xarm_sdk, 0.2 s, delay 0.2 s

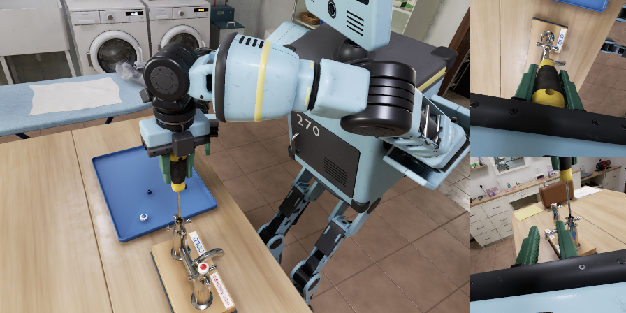R 448 -97 1090, 43 90 -8, 90 -43 0, 26. L 568 23 1158, 0 0 -100, -99 10 0, 32. Base. Camera 755 427 1563, -49 -61 -63, -82 57 9
right.set_servo_cartesian([448.3, -96.9, 1089.7, 179.1, -85.4, 65.6])
right.set_gripper_position(203)
left.set_servo_cartesian([567.7, 23.3, 1158.3, 179.9, 0.2, -95.9])
left.set_gripper_position(248)
base.move(0.0, 0.0, 0.0)

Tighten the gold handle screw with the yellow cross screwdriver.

left.set_servo_cartesian([567.7, 22.1, 1152.6, 179.9, 0.2, -95.9])
left.set_gripper_position(0)
base.move(-0.1, 0.1, 0.0)
